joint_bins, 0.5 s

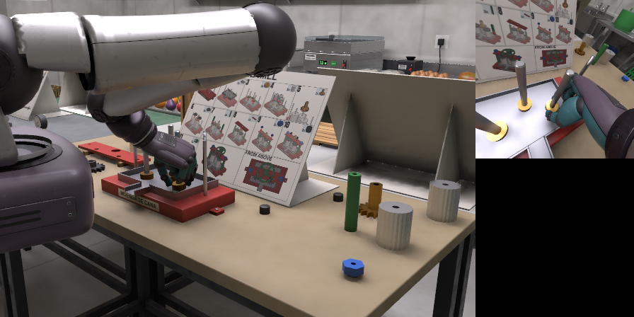R joints 7 86 69 118 -135 93 157, 434 281 54, 22 30 -93, 85 -52 3, 14, tips 16 25 124, 15 65 126, 6 45 63, -10 43 56, -22 41 51. Torso joints 782. Base. Camera -14 -616 391, 53 80 -28, 83 -55 1

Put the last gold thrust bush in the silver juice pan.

128 128 128 128 128 128 128 67 128 120 129 128 139 129 128 126 134 128 126 131 127 128 130 128 128 128 128
